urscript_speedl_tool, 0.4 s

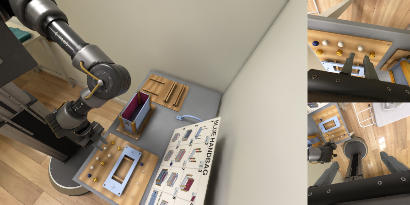R -399 219 3, 0 100 0, -53 0 -85, 110. L -235 687 222, 36 91 -22, 51 0 86, 26. Camera 735, 2 82 57, 100 -2 0

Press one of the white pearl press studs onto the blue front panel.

speedl(in_tool([0.000, 0.000, 0.000, 0.00, 0.00, 0.00]), a=5) # right
rq_move(0) # right
speedl(in_tool([0.007, 0.000, 0.017, 0.00, 0.00, 0.00]), a=5) # left
rq_move(196) # left
